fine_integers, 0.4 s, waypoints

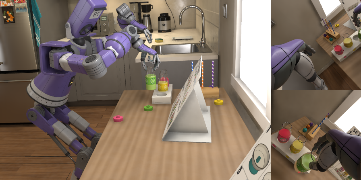R 555 -57 190, 0 0 -100, 96 29 0, 31, tips 15 22 124, 24 67 125, 6 68 125, -10 43 56. L 434 210 296, 0 0 -100, -100 0 0, 96, tips 15 12 123, 21 -106 124, 4 -106 125, -13 -107 122. Base. Camera 953 -1632 548, -29 92 -28, 96 28 -6
55504,-5696,18979,18651,25243,18,3110,1463,2152,12433,2383,6717,12534,632,6806,12520,-999,4272,5566,43388,20965,29578,-22205,22206,8,9600,1503,1201,12308,2111,-10568,12423,397,-10622,12529,-1255,-10690,12154,0,0,0

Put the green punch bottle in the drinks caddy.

60674,-6146,18495,19021,24923,52,1626,1675,4793,11641,2193,5471,12182,584,5501,12024,-996,4252,5575,43370,20974,29577,-22205,22207,13,9600,1503,1202,12308,2111,-10568,12423,397,-10622,12529,-1255,-10690,12154,0,0,0
